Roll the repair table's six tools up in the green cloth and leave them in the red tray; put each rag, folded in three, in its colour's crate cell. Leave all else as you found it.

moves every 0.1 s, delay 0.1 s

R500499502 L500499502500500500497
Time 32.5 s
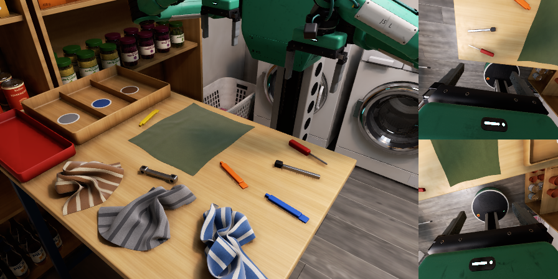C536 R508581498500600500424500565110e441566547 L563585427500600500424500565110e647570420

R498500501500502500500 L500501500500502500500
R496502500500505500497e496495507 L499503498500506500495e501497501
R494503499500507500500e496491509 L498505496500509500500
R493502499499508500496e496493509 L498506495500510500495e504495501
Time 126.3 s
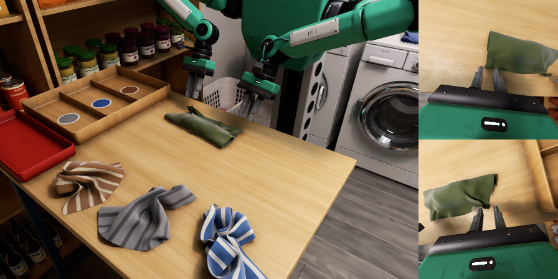C536 R484624487476588460428512568024e439535568 L528625452463588470424491565024e618537423

R503484502508511490500 L510483498508501490500
R503488502507511491504 L510484496507501490505
R502492500505511492500 L512485492507502491500
R501495499503512494500 L513485489506502491500
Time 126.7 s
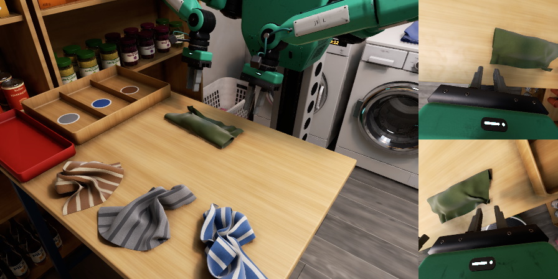C536 R485618487485595473443513581028e440531569 L532618450477595481425495566029e623531426

R502497498503513494500e502499494 L516486483506501492500
R501496496503513494505 L518486478506501492505
R501496494503514495500 L520486474506501492500
R500497493503515495506 L519486473506501492504e516503501
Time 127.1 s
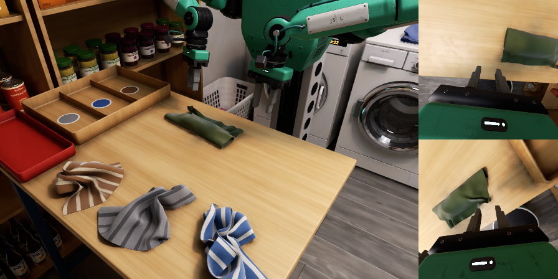C536 R486617486489598481462514591033e441531568 L539612442488599491426497567034e632531426

R500497491502515495500 L517488474505500493500e512501501
R499497490502516495507 L515489476504500494500
R499497490502516495500 L513491481503501495500
R500497490502516496507 L510493486502501496500
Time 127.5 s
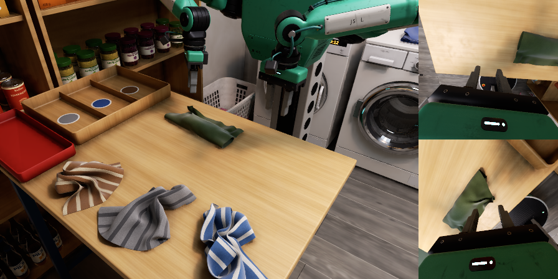C536 R485616481493599487486512598046e442531563 L547607430497600500426498567038e639533426

R500497490502516496500 L506495493
R500497489502516496508 L502498499500500499505
R499497489502516497500e507499487
R499497489502515498506
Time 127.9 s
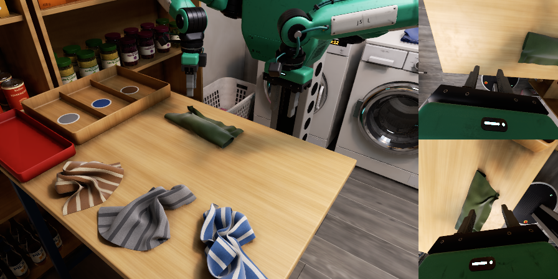C536 R486615476496600492511508599061e444532559 L549606428500600501427499568043e640534426

R500497489502514498500 L500499501500500500497
R499498490502514498506
R499498491502513498500 L500499502
R500498492501512498504
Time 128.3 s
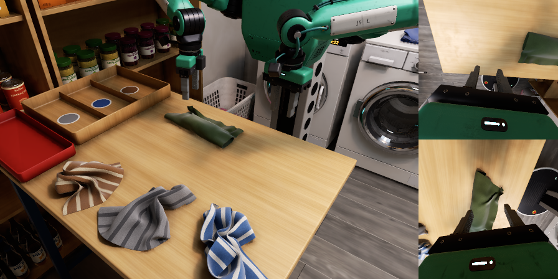C536 R485614471498600497533504594073e447532553 L549606428500600501427499568040e640534426

R500498492501510499500
R500499493501509499503
R500499495501508499500
R499499498501506499500
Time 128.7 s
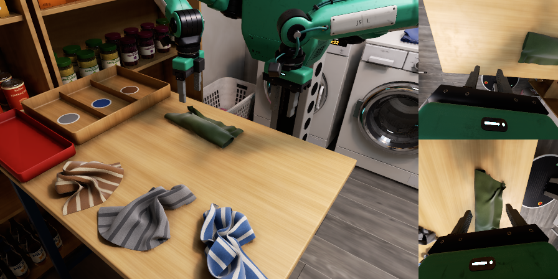C536 R485613467500600499547501588080e449532550 L549606428500600501427499568040e640534426

R500499500
R500499501500501500500
hold
hold
R504506495500503500505 L501499499
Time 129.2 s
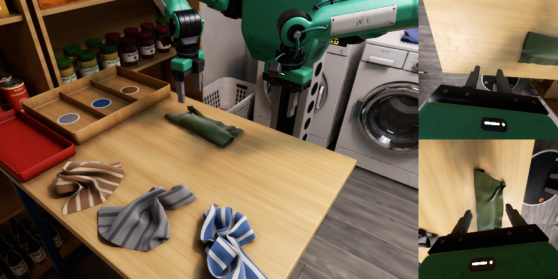C536 R485613466501600500551500586080e449532549 L549606428500600501427499568040e640534426

R509513488501506499500 L501498496
R511517484502507499500 L501499493
R511519483501508499500e512511476 L502499492
R510520486501507499500 L503499492
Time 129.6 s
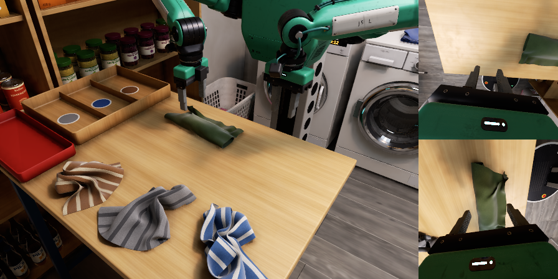C536 R488618461502600502557498582085e452536542 L549605426500600501427499568040e641534426

R508518491500505499500 L504499491
R505517496500503500500 L503499490
R502515499500502500500 L503499490
R500514500 L503499491e500500500
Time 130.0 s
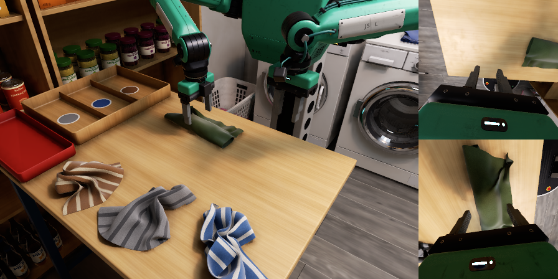C536 R492627456503600503564496577085e456540535 L551606421500600501427499568040e642536426

R500514500 L503499491e500500500
R500512500 L503498492e500501500
R501511501 L503499493
R501509501 L502499494
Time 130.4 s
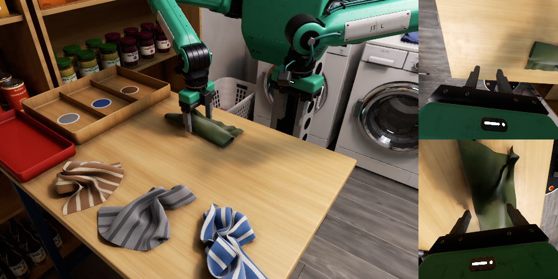C536 R492634456503600503564496576085e456544534 L552606416500600501427499568040e643536426

R500506501499501500500 L502499496
hold
R500500501500500500500
hold
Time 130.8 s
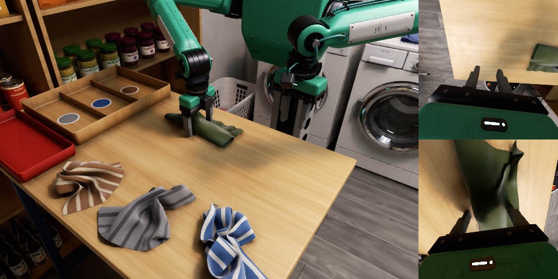C536 R492637456503600502565496576085e456545533 L553606414500600501427499568040e644536426

hold
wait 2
L499499502
hold
hold
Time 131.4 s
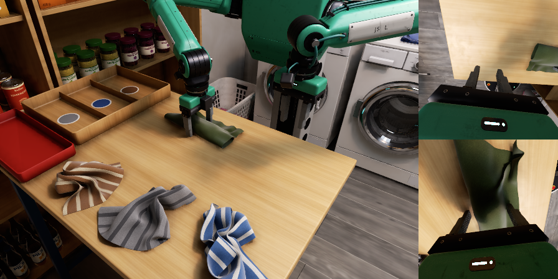C536 R492637456503600503565496576085e456546533 L553606414500600501427499568040e644536426

hold
R500499502500500500495
hold
R500499501500500500495
hold
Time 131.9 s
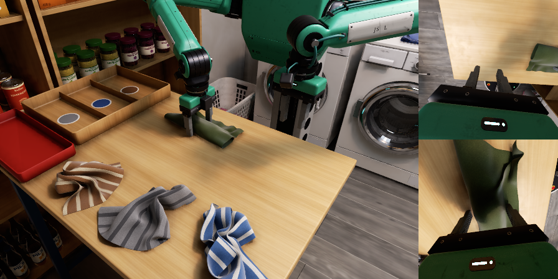C536 R492637456503600503565496576080e456546533 L553606414500600501427499568040e644536426

R500499501500500500495
hold
R500499502499500500495
hold
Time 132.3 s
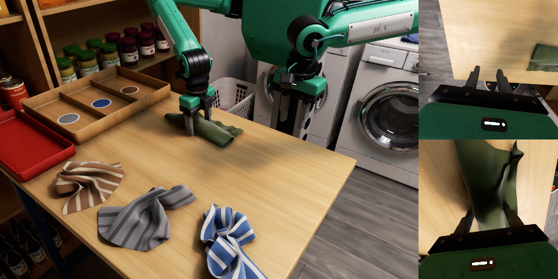C536 R492637456503600503565496576072e456546533 L553606414500600501427499568040e644536426

R499499501500500500495
hold
R500499501500500500495
hold
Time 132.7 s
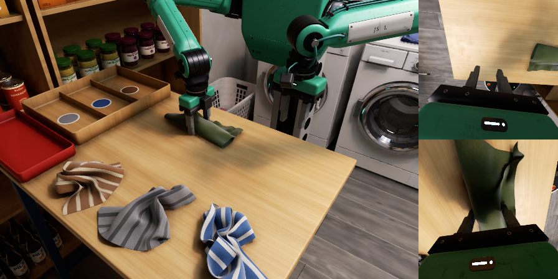C536 R492637456503600503565496576062e456546533 L553606414500600501427499568040e644536426

R500499502500500500495
hold
R500500501500500500495
hold
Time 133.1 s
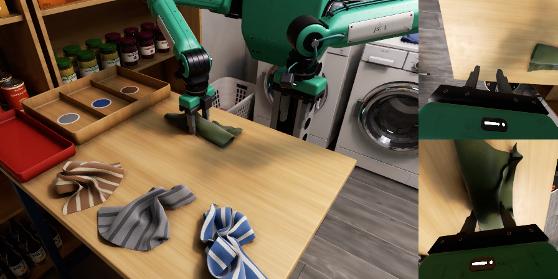C536 R492637456503600503565496576052e456546533 L553606414500600501427499568040e644536426

R500499502500500500495
hold
R500499501
hold
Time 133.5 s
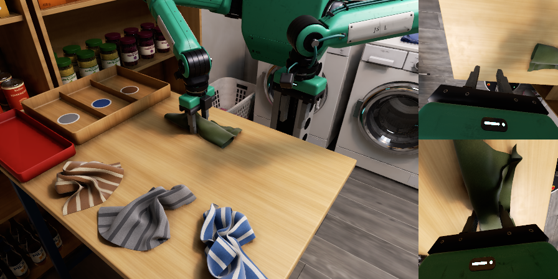C536 R492637456503600503565496576046e456546533 L553606414500600501427499568040e644536426

R501499501499500500495
hold
hold
R499499501500500500505
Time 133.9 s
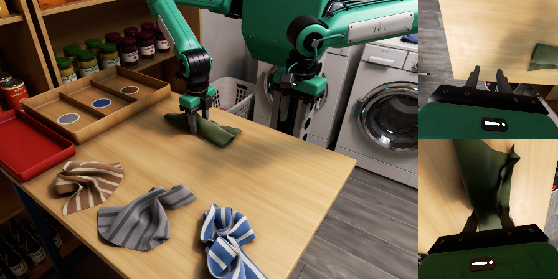C536 R492637456503600502565496576045e456545533 L553606414500600501427499568040e644536426

hold
R500499502500500500505
R500498502
R500495501
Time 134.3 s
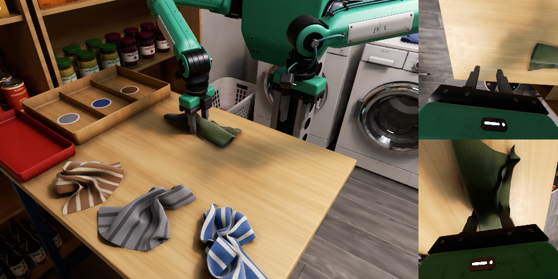C536 R492637456503600502565496576045e456546533 L553606414500600501427499568040e644536426

R500492501
R501490501 L500498502
R501488501
R501487501
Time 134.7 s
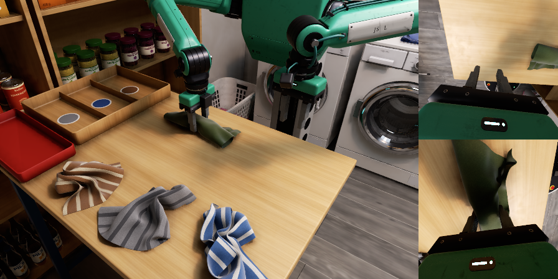C536 R492635456503600503565496576045e456545534 L553606414500600501427499568040e644536426

R500486501
R498484501499500501500e502491501
R495481501e502489503
R492479501498499502500
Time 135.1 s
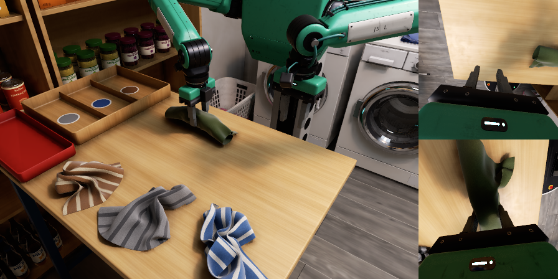C536 R492629456503600502565497576045e456541535 L553606414500600501427499568040e644536426

R489478500497499503500
R487476500497499503500
R486476500497499503500
R486478501497499503500
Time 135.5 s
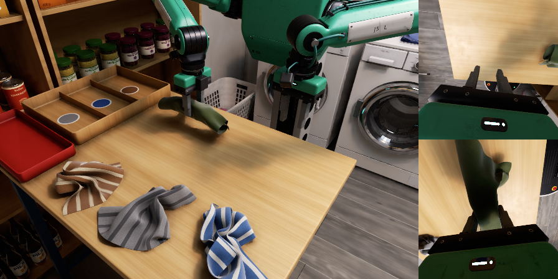C536 R488620455499600499564502577045e455536538 L553606414500600501427499568040e644536426

R488481502497499502505
R492484502497499502505
R495488501
hold
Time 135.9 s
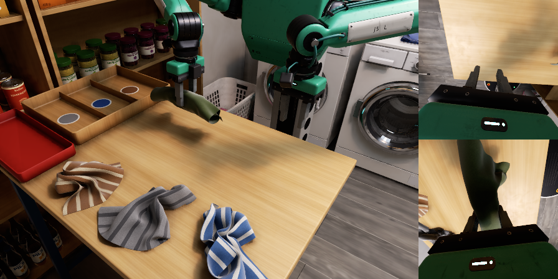C536 R483612455496600494562507578042e454532543 L553606414500600501427499568040e644536426

R499497500
hold
hold
hold
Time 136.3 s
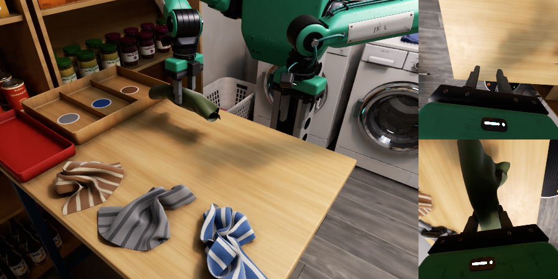C536 R482611454495600494562508578042e454531543 L553606414500600501427499568040e644536426

R500499502
hold
hold
hold
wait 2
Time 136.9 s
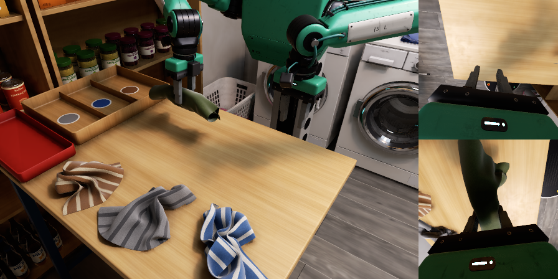C536 R482611455495600494562508578042e454531543 L553606414500600501427499568040e644536426

R500498502
hold
R500498502
hold
